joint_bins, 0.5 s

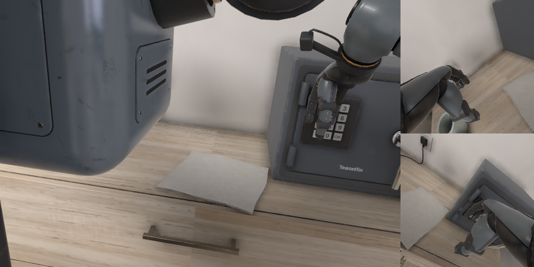R joints 12 140 -55 135 -30 -3 153, 405 -368 190, 2 5 -100, 100 -6 1, 69, tips 17 5 124, 27 90 125, 6 91 125, -17 91 121. L joints 77 53 -66 107 -123 74 -112, 544 12 230, 1 -5 -100, -100 9 -1, 70, tips 17 -4 124, 27 -90 125, 6 -91 125, -17 -91 121. Torso joints 723. Camera -197 -213 370, 93 11 -36, 15 -99 8

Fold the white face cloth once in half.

89 102 149 126 138 93 123 132 128 142 127 127 120 128 128 123 128 128 127 128 116 84 107 122 88 114 155 162 128 126 128 127 130 128 128 130 128 128 129 128 129
